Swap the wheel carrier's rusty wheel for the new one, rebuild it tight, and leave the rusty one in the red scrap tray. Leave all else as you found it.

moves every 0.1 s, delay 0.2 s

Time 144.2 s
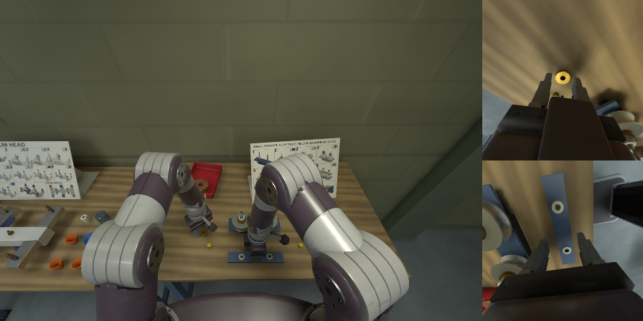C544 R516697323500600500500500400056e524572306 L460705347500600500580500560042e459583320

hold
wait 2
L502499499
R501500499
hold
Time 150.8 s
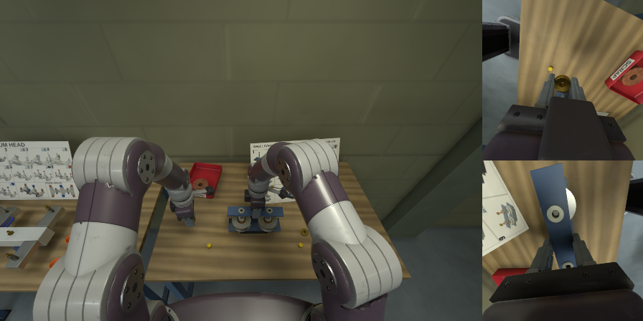C544 R516677355500600500498500400040e530568311 L455671341500600500486500599031e455557300

hold
hold
R500502499
R500507499
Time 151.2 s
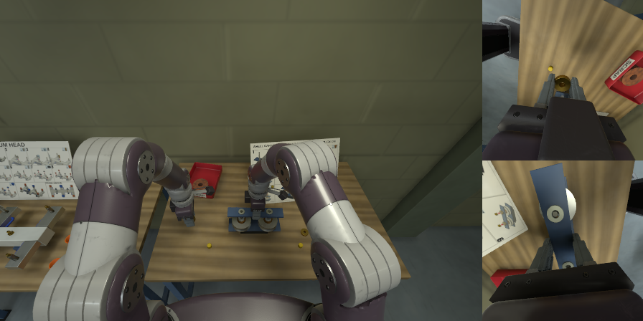C544 R517678354500600500498500400040e530568311 L455671341500600500486500599031e455557300

R500509499
R500509499
R501509499
R501509499
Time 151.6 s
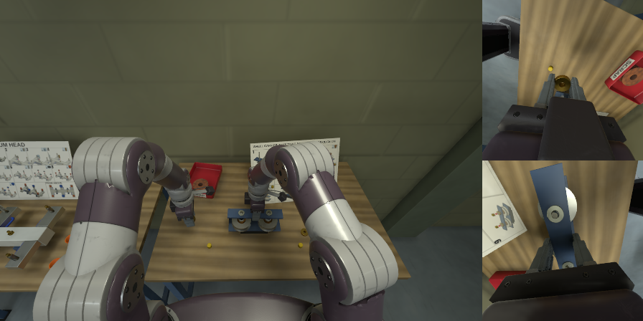C544 R516682354500600500498500400040e530570313 L455671341500600500486500599031e455557300

R500507499
R500505499
R500502499
hold
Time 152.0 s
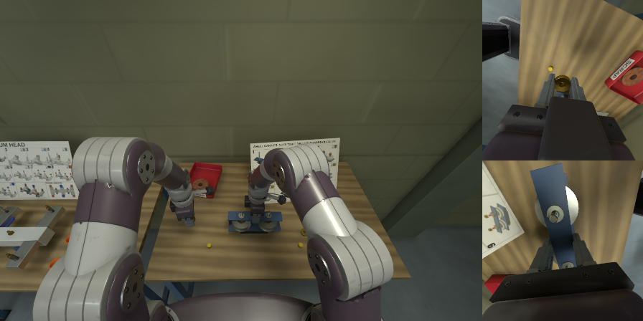C544 R517686355500600500499500400040e529573315 L455671341500600500486500599031e455557301

hold
R500498499500500500500
hold
hold
hold
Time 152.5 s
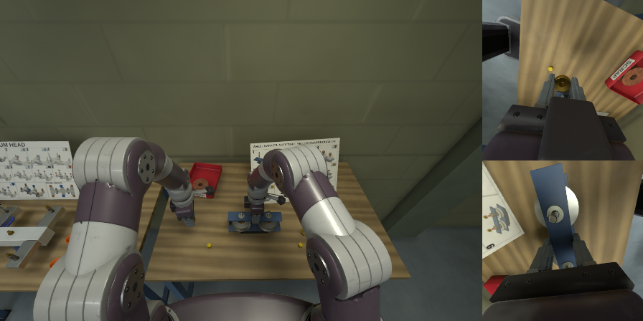C544 R516686355500600500499500400040e529573315 L455671341500600500486500599031e455557301

R500497499
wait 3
R500499499500500500516
hold
hold
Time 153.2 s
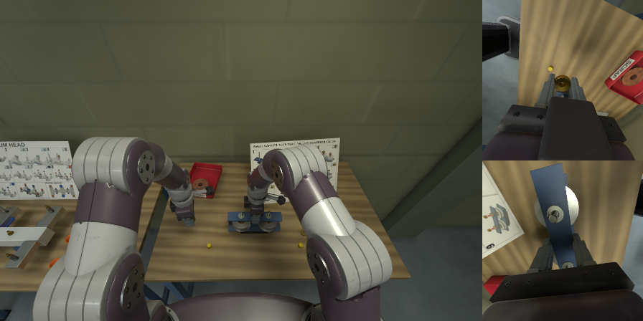C544 R516686354500600500499500400045e529573315 L455671341500600500486500599031e454557300

hold
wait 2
R501498498 L502498499
R501493499 L510498501
R502486499500499501487 L520497504
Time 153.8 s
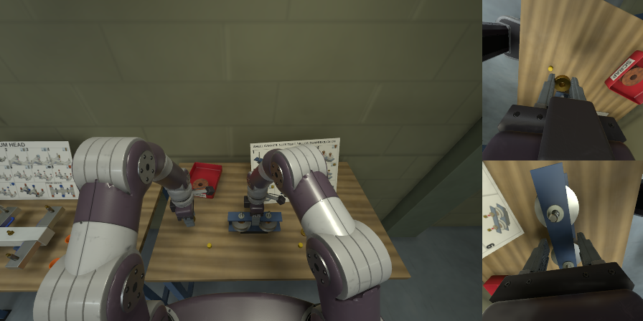C544 R516686354500600500499500400056e529573315 L455671341500600500486500599031e455557301

R506474499500495501500 L532496507
R513467498500490500500 L542495510500500499500
R524469496500486499500 L548496512
R534478495500485500500 L550497512
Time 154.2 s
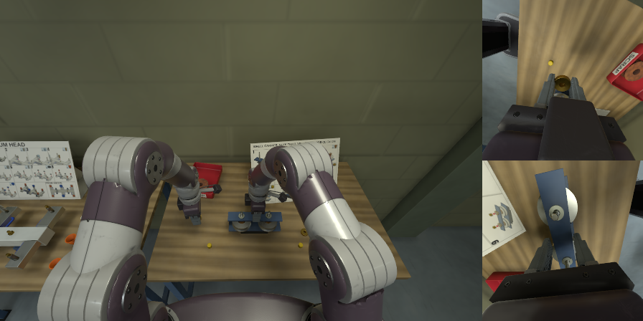C544 R518678354499600500504500400043e532566310 L465670344499600500486500599031e461558302

R544491495500485500500 L551499512
R551502495500485499500 L551501512
R552512494500486499500 L548504512
R551519493500487499500 L542507511
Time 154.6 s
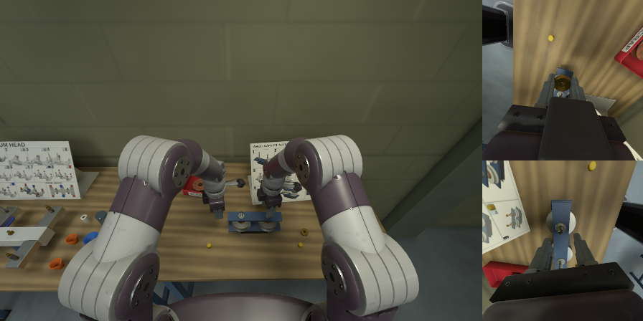C544 R533672353499600500525500403043e541562308 L485670350499600500486500599031e472562305

R548525493500487499500 L529509507
R545529493500487499500 L516510503
R541533494500487499500 L505506501
R537537495500487499500
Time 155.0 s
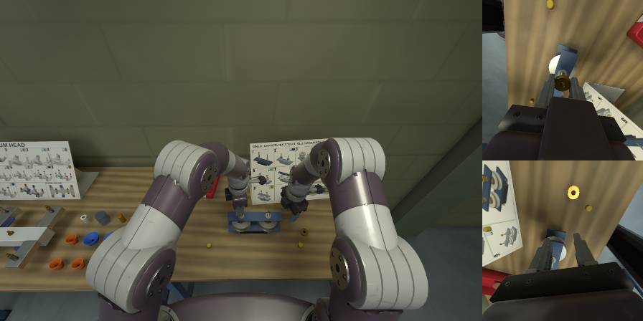C544 R553680350499600500543500410043e552567311 L500673353499600500486500599031e479568309

R530541495501487498500 L499499499
R523541496501488498500
R513534497501491499500
R506523498501493499500
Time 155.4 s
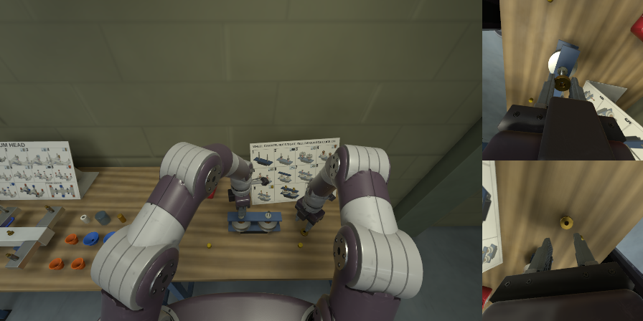C544 R567696349499600499559500419043e561579318 L501674354500600500486500599031e479568309

R501511498
hold
hold
R500499499500500500500
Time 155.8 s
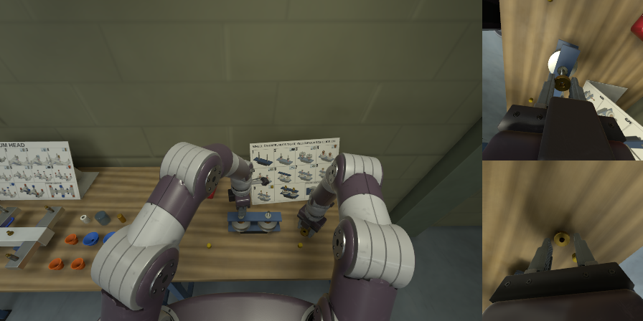C544 R570705348500600500566500425043e563584320 L501674354500600500486500599031e479568309

hold
hold
hold
hold
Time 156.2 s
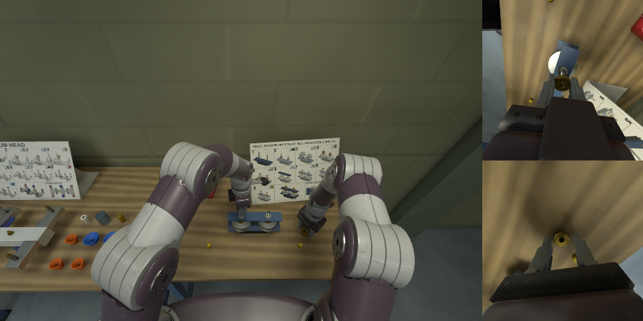C544 R570705348500600500566500425043e563584320 L501674354500600500486500599031e479568309

R498499499 L498499498
R498498499
hold
R499499499
hold
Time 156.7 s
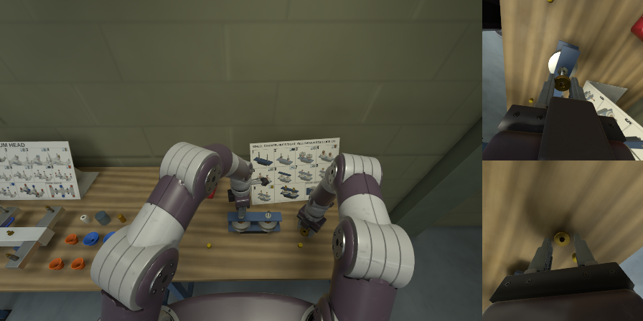C544 R570705348500600500566500425043e563584320 L501674354500600500486500599031e479568309

hold
R499504499
R499512499
R499513500 L499500499
R499507500501500500460 L499501500
R499502499501500500460 L499503500
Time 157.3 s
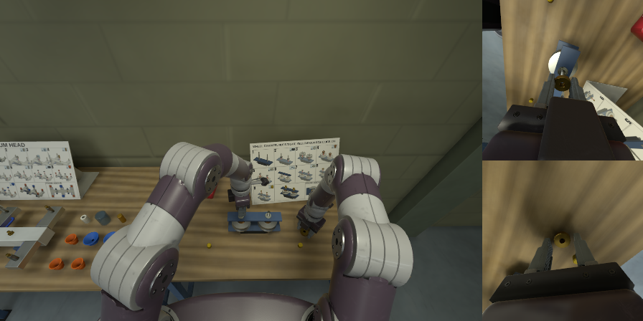C544 R570708348500600499566500425043e563587322 L501674354500600500486500599031e479568309

R500500499500500500470 L498504499
L499505498
L499505499
L500503499
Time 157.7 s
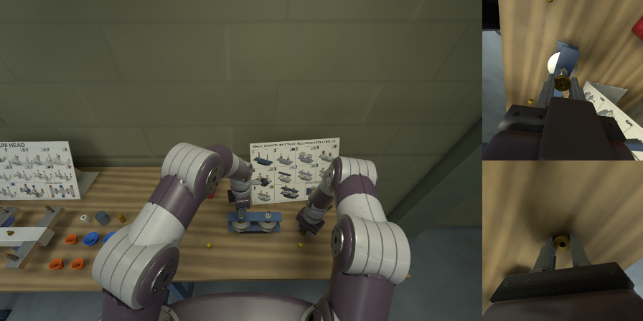C544 R570710349500600500566500425030e563588322 L501676354500600500486500599031e479569310

hold
hold
R499499499 L499500499
R499496499 L499505499
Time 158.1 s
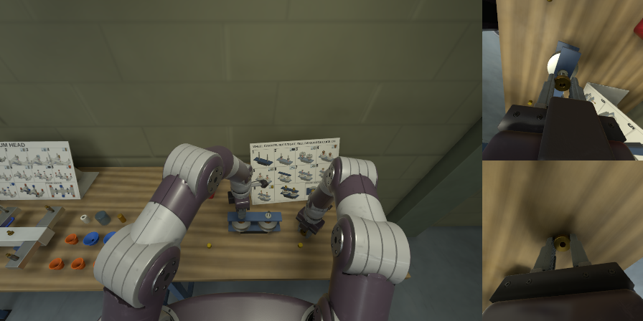C544 R570710349500600500566500425030e563588322 L501678354500600500486500599031e480570310

R499490498 L499510499
R500475498 L499510499
R500460496 L499506499500503500500
R499449493 L499502499501521500500
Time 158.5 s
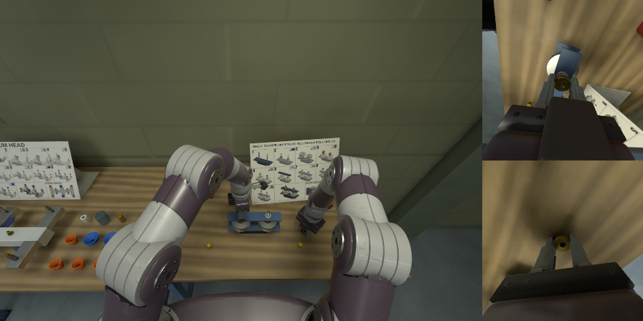C544 R570705348500600500566500425030e563584320 L500681354500600500486500599031e480572311

R499444490 L499501499501541500500
R499444489 L499501499501552500500
R499447488 L499500499501554500500
R499458489 L499500499501554500500
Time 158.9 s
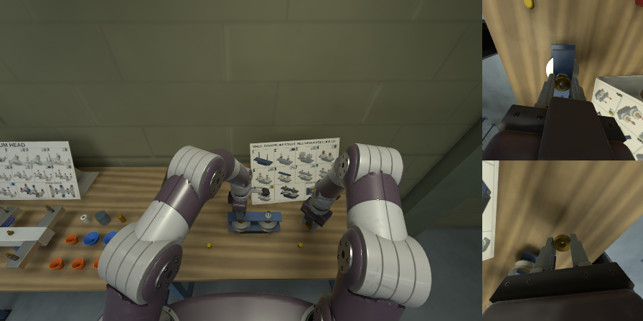C544 R570683345500600501566501425030e561566309 L501682354500600500534500594031e480572312

R499470492 L499500499501553500500
R499485495 L499500499501553500500
R499494498 L499500498501554500500
L499500498500554500500
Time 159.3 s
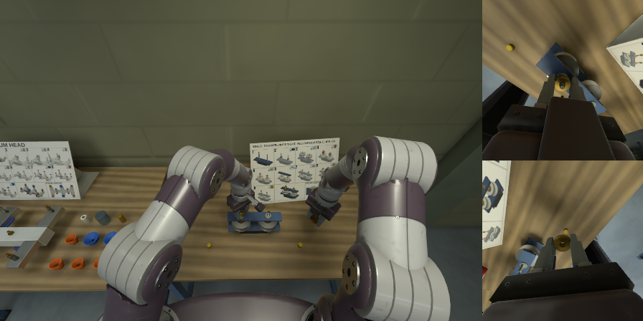C544 R570670342500600500566500425030e559558301 L501682354500600500590500543031e480573312

L499500498500553500500
L499500498501553500500
L498500498501554500500
L498500499500554501500
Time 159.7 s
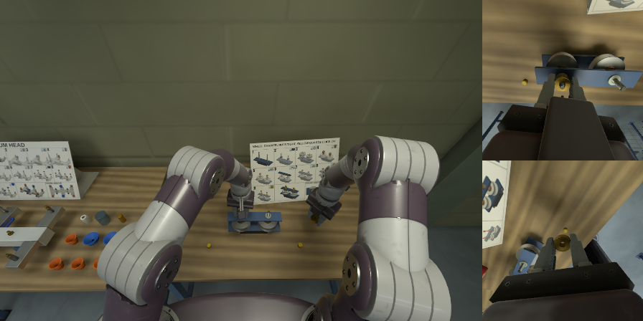C544 R570670342500600500566500425030e559557301 L501682354500600500594500467031e480572312

L498500499500553501500
L498500499501553501500
L498500499501554500500
L498500499501554500500
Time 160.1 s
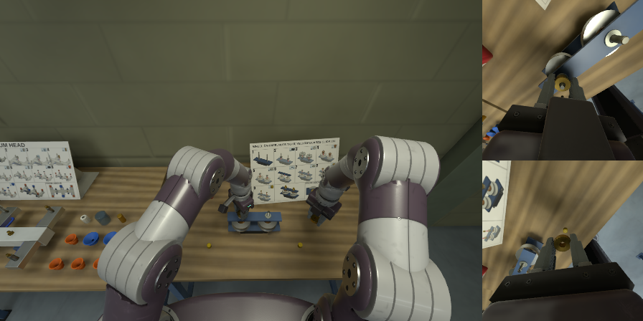C544 R570670342500600500566500425030e559557301 L501682354500600499543499410031e480573312

L498500499502554501500
L498500499502553501500
L498500499501553500500
L498500500501553500500
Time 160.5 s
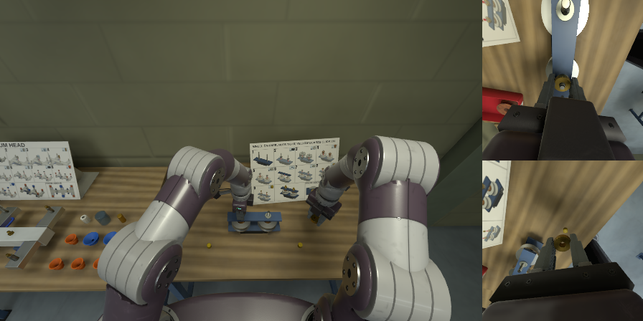C544 R570670342500600500566500425030e559558301 L501682354500600499467499406031e480573312

L498500500501554500500
L498500500501554500500
L498500500502553500500
L498500500502553500500
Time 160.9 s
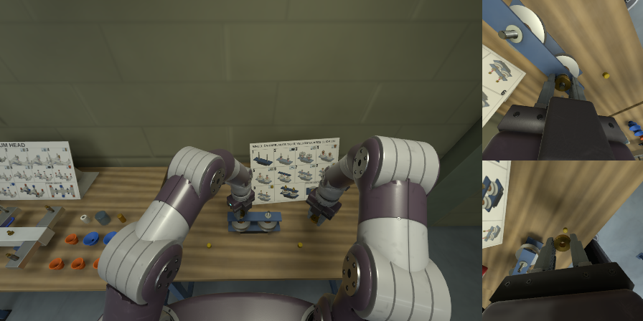C544 R570670342500600500566500425030e559558301 L500682354500600499410499456031e480573312

L499500500501550500512
L499500500500532500500
hold
L499499499
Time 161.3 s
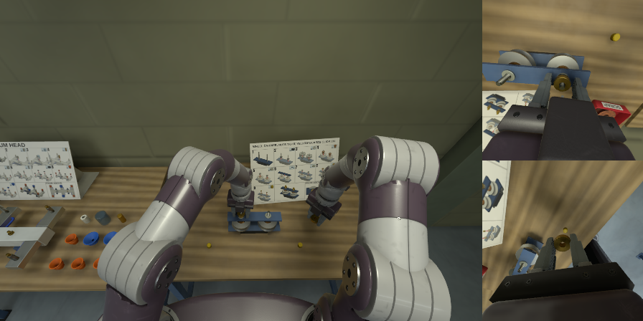C544 R570670342500600500566500425030e559558301 L501682354500600499402500521043e480573312

hold
hold
L499499499500496499500
L499499499500477499500
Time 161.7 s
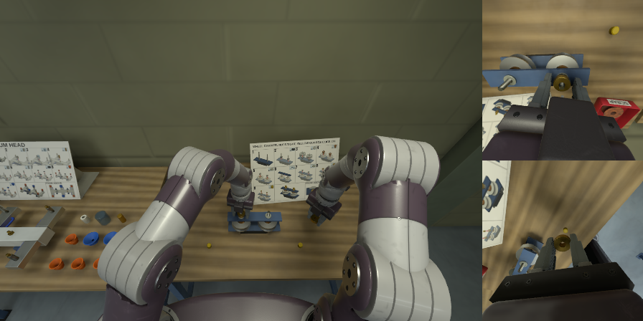C544 R570670342500600500566500425030e559557301 L500682354500600500402500522043e480573312

L499499499500456500500
L499499499500445500500
L500499499500443500500
L499499499499443500500
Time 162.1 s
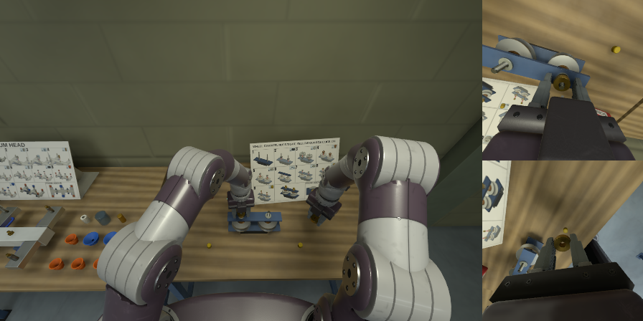C544 R570670342500600500566500425030e559558301 L501682354500600500405500470043e480573312

L499499499499443500500
L499499499500443500500
L499499499500443500500
L499499499500443499500
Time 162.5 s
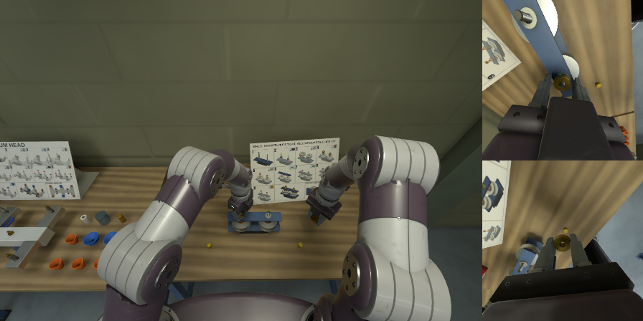C544 R570670342500600500566500425030e559558301 L500682354500600500459500409043e480573312

L499499499500443499500
L500499499499443499500
L500499499499443500500
L499499499499443500500
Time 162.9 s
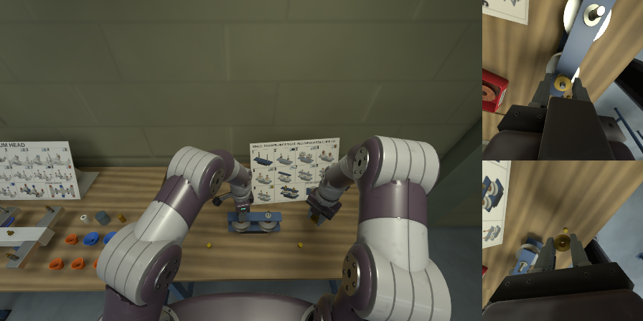C544 R570670342500600500566500425030e559558301 L501682354500600500540500408043e480573312

L499499499500443500500
L499499499500443499500
L499499499500443499500
L499499499499443499500
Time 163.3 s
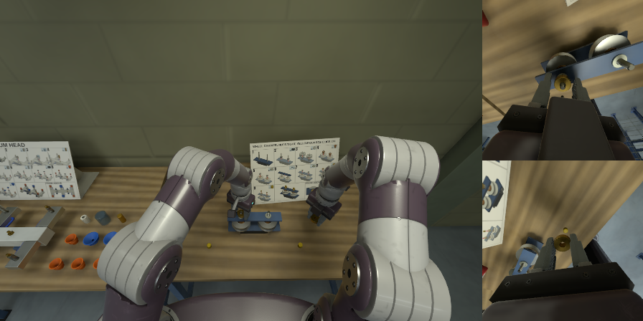C544 R570670342500600500566500425030e559558301 L501682354500600500595500468043e480573312

L499499499499443500500
L499499499499443500500
L499499499500443500500
L499499499500443499500
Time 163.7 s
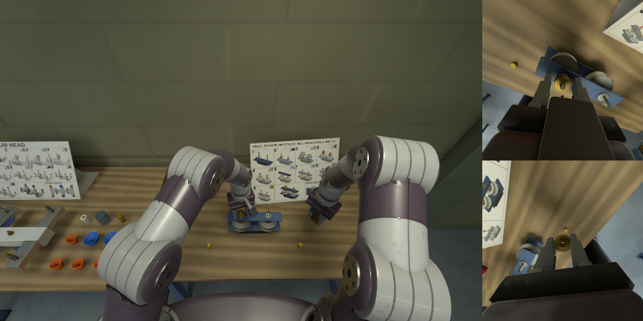C544 R570670342500600500566500425030e559558301 L500682354500600499587500548043e480573312

L500499498500443499500
L499499498500443500500
L499499499500443500500
L499499499500443499500
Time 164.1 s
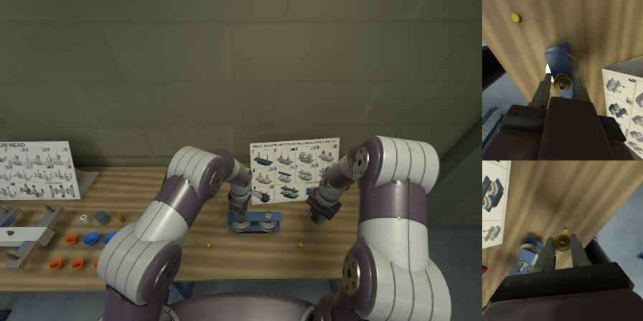C544 R570670342500600500566500425030e559558301 L501682354500600500523500597043e480573312

L499499499500443499500
L499499499499443500500
L500499499499447500500
L500499499500467500500
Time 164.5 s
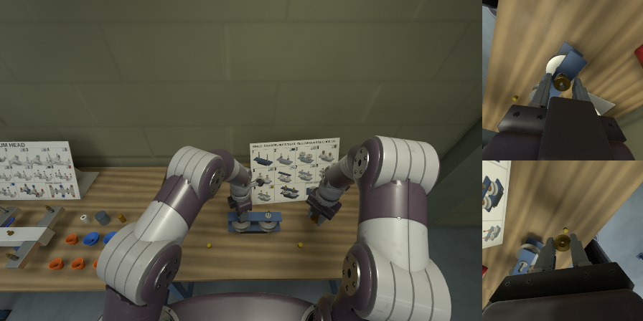C544 R570670342500600500566500425030e559558301 L500682354500600500443500582043e480573312

L499499499501488500500
hold
L499499499500500500500
hold
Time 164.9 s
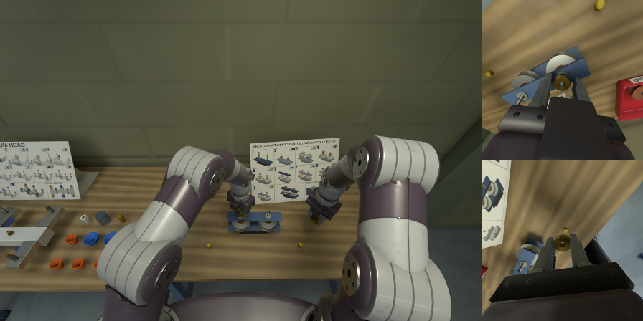C544 R570670342500600500566500425030e559558301 L500682354500600500421500562043e480572312

hold
L499499499500500500460
L499499499500500500460
L499499499500500500468
